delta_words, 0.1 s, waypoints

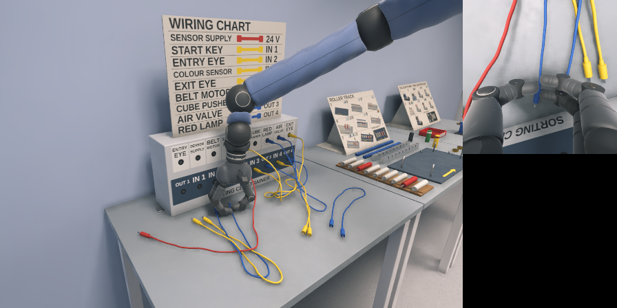R -8 490 765, -10 99 -3, -95 -11 -29, 0, tips 0 -13 157, 15 9 159, -15 11 159. Base. Camera 493, 0 36 93, 100 1 0

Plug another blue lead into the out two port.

R up 4 tipright 1 close 1t500504498i500495498m500494498 B500500500
